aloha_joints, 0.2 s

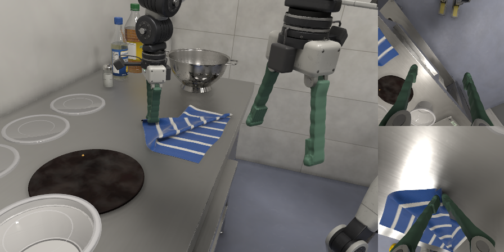R joints 121 45 -118 71 -66 11 -52, 626 -483 24, 0 0 -100, -18 -98 0, 7. L joints 132 -7 -104 68 -81 19 164, 586 -28 183, 0 0 -100, 0 100 0, 124. Torso joints 458. Camera 949 301 421, -44 -78 -45, -88 47 7
[2.308, -0.116, -1.811, 1.187, -1.417, 0.340, 2.870, 1.00, 2.120, 0.781, -2.066, 1.240, -1.159, 0.190, -0.908, 0.05, 0.458]

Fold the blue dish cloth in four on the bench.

[2.308, -0.115, -1.810, 1.189, -1.416, 0.340, 2.870, 1.00, 2.184, 0.769, -2.065, 1.297, -1.211, 0.201, -0.983, 0.00, 0.458]
